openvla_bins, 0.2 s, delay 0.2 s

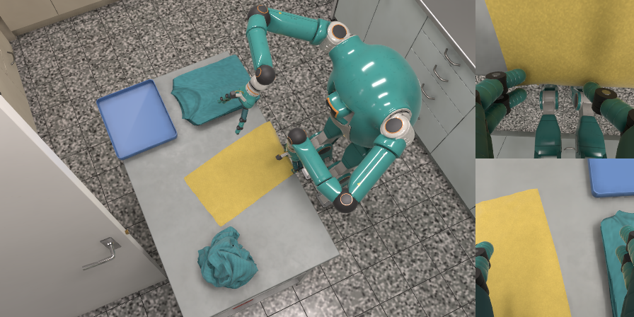R -29 -169 1750, -55 56 62, -42 -83 38, 126, tips 0 -75 146, 12 74 146, -12 74 146. L 231 13 1933, 1 41 91, -42 -83 37, 59, tips 0 39 145, 12 -38 146, -12 -38 147. Base. Camera 1794, -1 -40 -92

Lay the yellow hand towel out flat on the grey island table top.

128 128 128 128 128 128 255 128 128 128 128 128 128 128 128 128 128 128 128 128 128 128 121 128 128 128 128 128 128 128 128 128 128 128 128
